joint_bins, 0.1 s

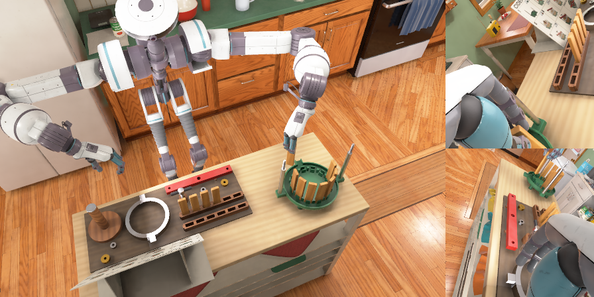R joints 69 92 -33 128 117 -64 -36, 490 -336 204, 0 0 -100, 35 93 0, 60, tips 21 18 153, 30 98 155, 6 98 154. L joints 108 74 -67 106 101 -66 -16, 693 372 232, 3 -2 -100, -69 72 -3, 7, tips 21 -44 153, 29 -71 155, 6 -72 154. Torso joints 422. Base. Camera 1389 -124 1252, -60 18 -78, 36 93 -6

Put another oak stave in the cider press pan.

129 128 129 128 128 127 128 128 128 128 128 128 128 128 128 128 128 132 124 126 109 139 118 101 0 128 128 128 128 128 128 128 128 128 127 128 128 128
